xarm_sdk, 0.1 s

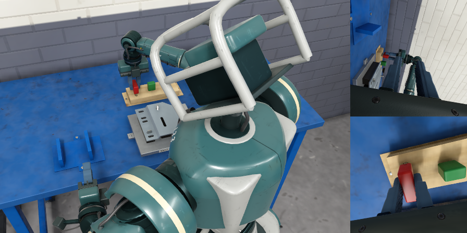R 612 -269 64, 1 -1 -100, -50 -87 0, 19. L 346 159 162, 83 -55 1, -1 0 100, 24. Base. Camera -186 436 920, 46 -55 -70, -75 -66 3
right.set_servo_cartesian([612.3, -268.6, 63.8, 179.7, -0.5, -29.7])
right.set_gripper_position(150)
left.set_servo_cartesian([345.6, 159.4, 162.5, 89.4, -0.5, 56.5])
left.set_gripper_position(186)
base.move(0.0, 0.0, 0.0)

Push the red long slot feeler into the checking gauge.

right.set_servo_cartesian([609.7, -267.8, 100.8, 179.7, -0.4, -29.7])
right.set_gripper_position(3)
left.set_servo_cartesian([345.4, 159.5, 162.5, 89.4, -0.5, 56.5])
base.move(-0.1, 0.0, 0.0)
